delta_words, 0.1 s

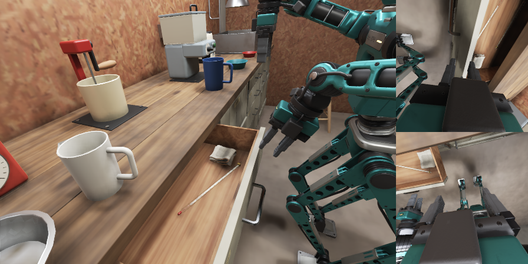R 220 125 681, 0 100 0, 43 0 90, 94. L 172 312 404, -38 91 18, -82 -42 39, 32. Camera 462, -4 52 85, 100 8 0

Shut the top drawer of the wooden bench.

R right 0 L right 7 down 21 near 11 tipnear 2 tipright 3
